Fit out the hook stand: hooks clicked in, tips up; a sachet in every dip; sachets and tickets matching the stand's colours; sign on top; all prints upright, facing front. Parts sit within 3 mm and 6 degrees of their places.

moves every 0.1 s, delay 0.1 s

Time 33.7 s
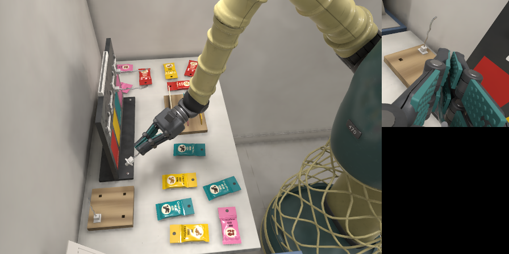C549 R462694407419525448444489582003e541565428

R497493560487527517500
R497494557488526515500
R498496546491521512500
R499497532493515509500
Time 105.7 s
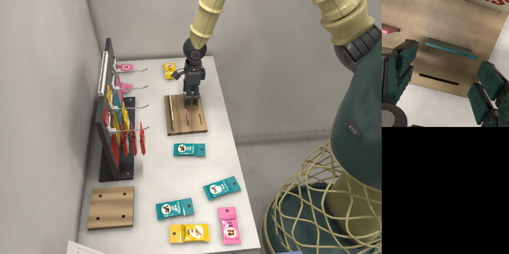C549 R501725490494600499488500599074e547555492

R500504499
hold
hold
R501500500500499500482
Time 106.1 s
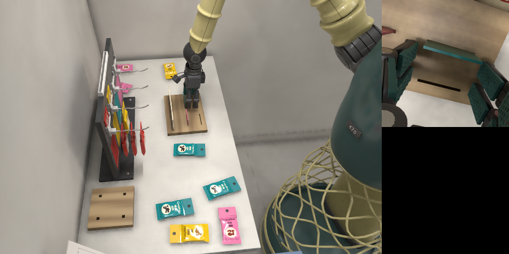C549 R501727490493600499488500599074e546556492

hold
hold
hold
hold
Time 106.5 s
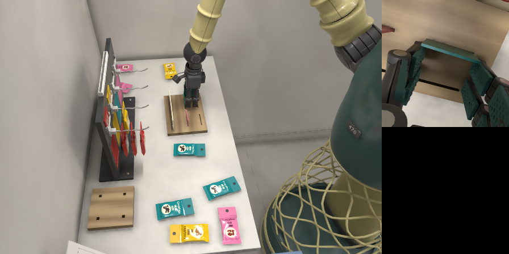C549 R501727490493600499487500599056e546556492

hold
R500500500500500500516
hold
hold
R500499499
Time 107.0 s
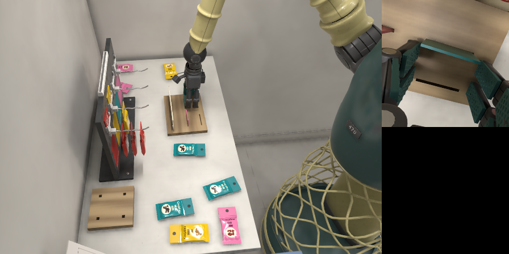C549 R501727490494600499487500599072e546556492

hold
hold
hold
R500499499501502500500
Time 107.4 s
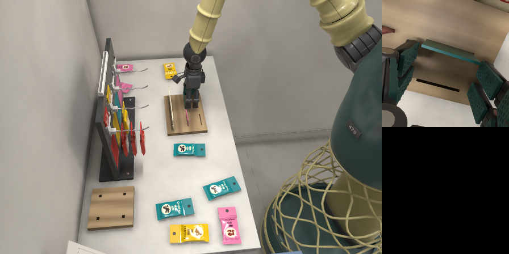C549 R501727490494600499487500599072e546556492

R499499497501503501484
R499499497
hold
hold
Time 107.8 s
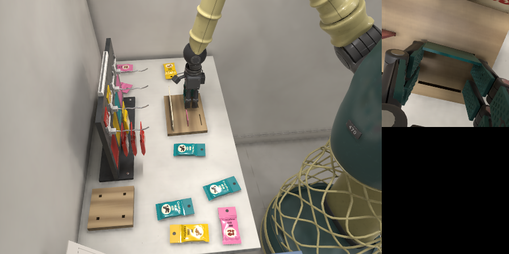C549 R500726490493600500489499599059e545556489

hold
R500500499500500500495
hold
R500500500
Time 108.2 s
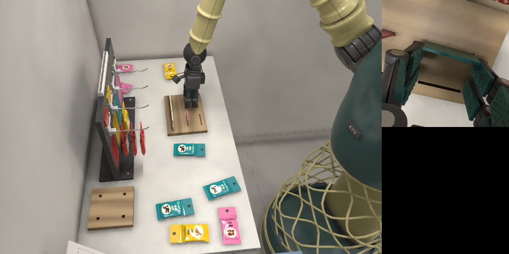C549 R500726490493600500490499599059e545556489

hold
R500497500
R499484499500500499500
R497469497
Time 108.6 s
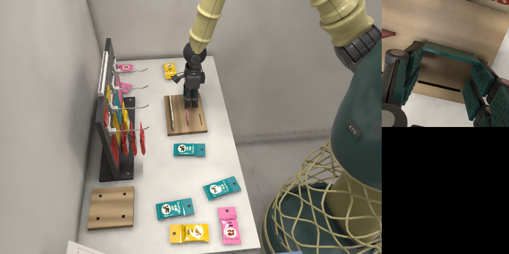C549 R500722489493600500489500599059e547554490

R490456491500498497500e527476503
R482448485500496495500e527477503
R476444481499495494500e525480501
R474444480499495493500e520484500
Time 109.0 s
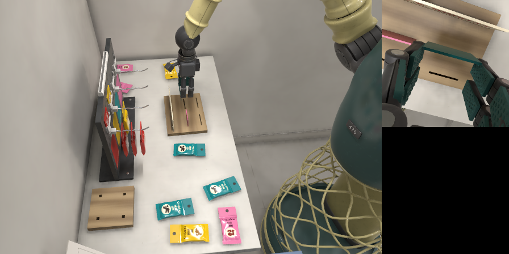C549 R492699483500600499484501599059e559544490

R471444480499496494500
R467446479499497496500
R462451478
R456457478
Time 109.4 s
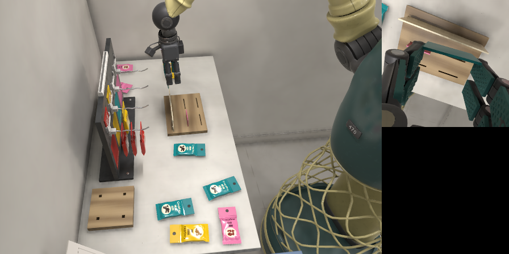C549 R479679475505600498480503598059e564540488

R449464478500502502500
R444471478501504505500
R443476478501505507500
R446480480501505508500
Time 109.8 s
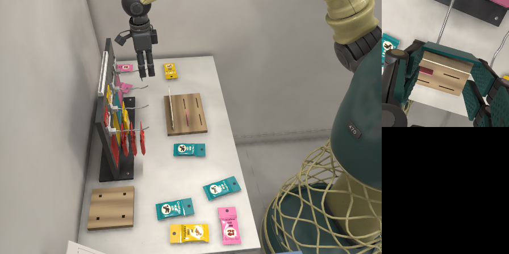C549 R456665466500600499485501599059e557543478

R457485485500504507500
R470491490500503505500
R485496495500502503500
hold
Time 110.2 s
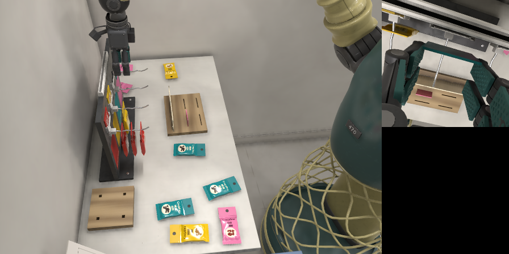C549 R442661461493600500490500599059e552547473

hold
hold
hold
hold
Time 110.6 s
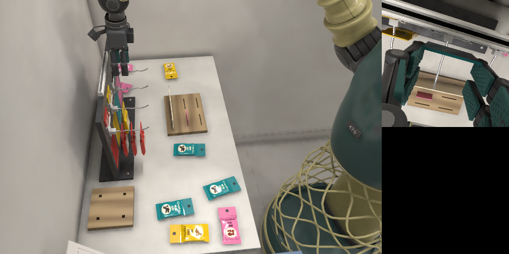C549 R442661461493600500490500599059e552546473

R495500499500500501500
R491501498500500502500
R491502498500500502500
R494503499
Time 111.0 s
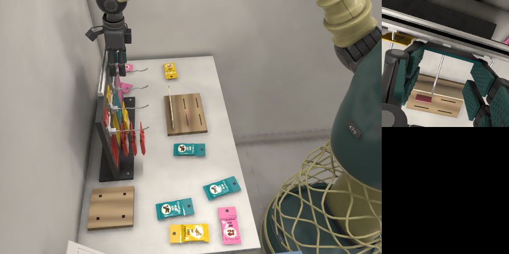C549 R439661461491600500490499599059e551548472

R497505500
R499508500
R500510499
R501511499
